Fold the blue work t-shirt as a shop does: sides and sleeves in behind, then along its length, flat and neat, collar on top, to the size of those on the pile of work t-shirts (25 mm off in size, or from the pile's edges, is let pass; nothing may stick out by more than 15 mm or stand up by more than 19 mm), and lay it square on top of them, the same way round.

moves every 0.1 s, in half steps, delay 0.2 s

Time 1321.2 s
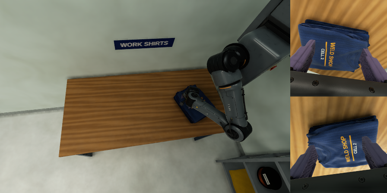C563 R694744414487599492550499414089e781652431 L610744366513599508450500587093e632654287

Le416504478
Le416504485
Le418506490
Le396506493
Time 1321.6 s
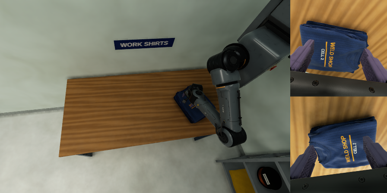C563 R693741414490599494550500414093e780652431 L610741366510599506450500587092e616654282

Le405506500
Le386504506
Le397502512
Le415500515
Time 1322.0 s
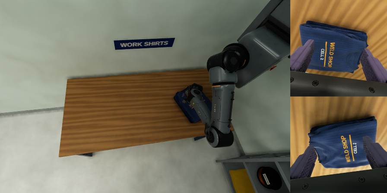C563 R693741414490599494550500414093e780652431 L611741366510599506450500587092e594655282

Le418502521
R499496498501500497500 L504496500500500500500e404500529
R491484499504500494500 L499482503498500505500e450506520
R492472497505500491500e487516516 L510474503495500509500e509516507
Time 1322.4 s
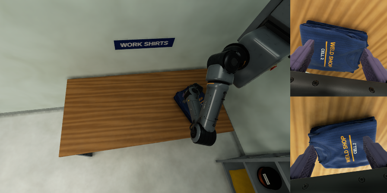C563 R693741414490599494550500414093e780653431 L611741366510599506450500587092e576655286

R493470499504500490500e481520534 L509472507493500509500e539524499
R483474496503498492500e480526510 L508474510495500509500e556524499
R476478488e486538439 L507480506496500506500e572526496
R491484493502500495500e488536375 L505484502496500506500e585524497
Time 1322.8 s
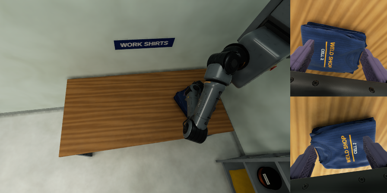C563 R691736414496600498550500414093e777657434 L612736368504600503450500587092e582659287

R513492505505502491500e489518390 L501490502e565516501
R516498507e494504448 Le529508503
Re498502486 L500500500
hold
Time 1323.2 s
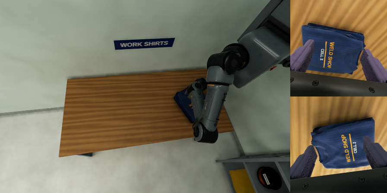C563 R690733413500600500550500413093e775662415 L613733368501600501450500586092e595663287

hold
hold
hold
hold
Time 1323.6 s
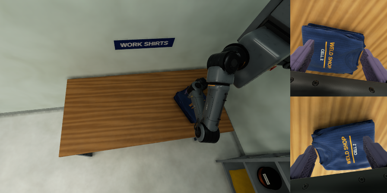C563 R690733413501600500550500414093e775662414 L613733368501600500450500587092e596663287

hold
hold
hold
hold
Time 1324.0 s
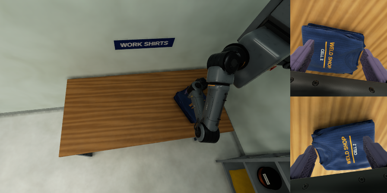C563 R690733413501600500550500414093e775662414 L613733368501600500450500587092e596663287

hold
hold
